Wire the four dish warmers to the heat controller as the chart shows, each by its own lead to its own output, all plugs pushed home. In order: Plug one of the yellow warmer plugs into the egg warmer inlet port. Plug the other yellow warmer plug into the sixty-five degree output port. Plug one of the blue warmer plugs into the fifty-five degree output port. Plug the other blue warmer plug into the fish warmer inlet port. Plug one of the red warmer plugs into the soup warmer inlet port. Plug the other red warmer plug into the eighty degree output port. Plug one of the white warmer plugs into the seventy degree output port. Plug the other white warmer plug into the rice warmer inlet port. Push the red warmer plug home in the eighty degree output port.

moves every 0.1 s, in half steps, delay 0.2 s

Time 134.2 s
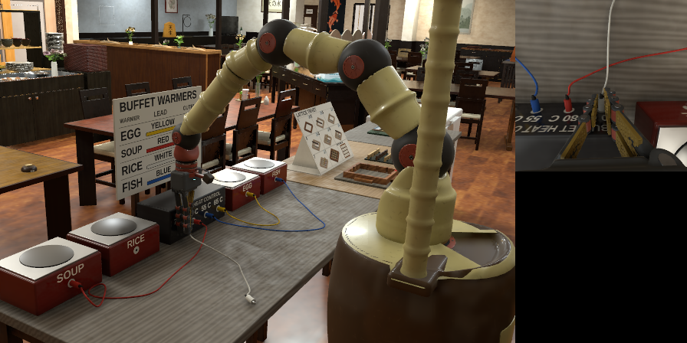C516 R450655622502600500453501412012e514515576

hold
hold
hold
hold
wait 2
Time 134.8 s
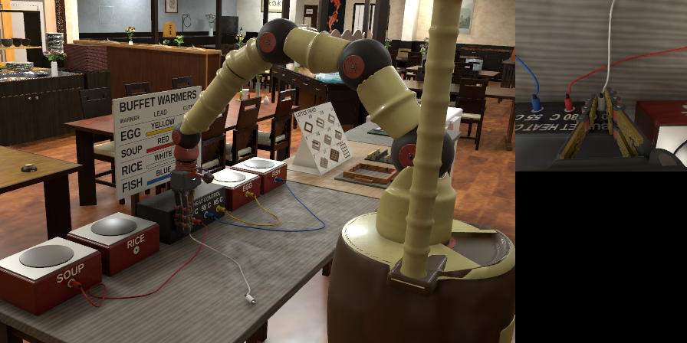C516 R450655623502600501453501412025e515515576

hold
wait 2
R503498497500500503500
R503500497502500504500
R503500497502500504500
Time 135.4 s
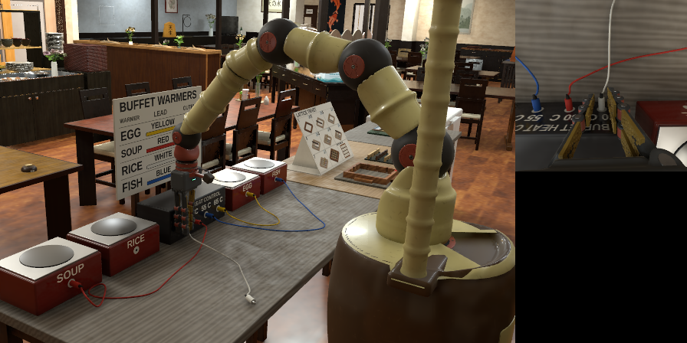C516 R450655623501600501453501412028e515514576

R504500498502500504500
R504500498
hold
hold
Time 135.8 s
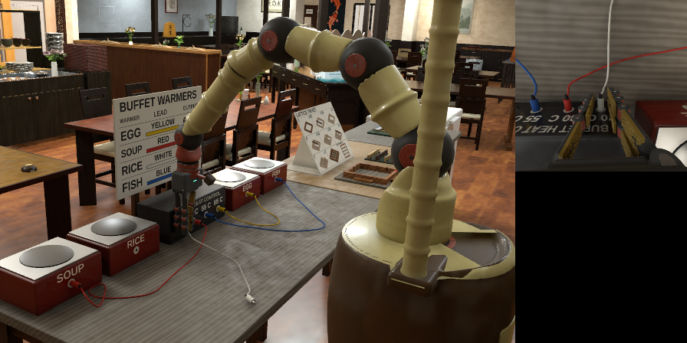C516 R450656622499600502453501412028e516514576

R503498500500500500473
hold
hold
hold
hold
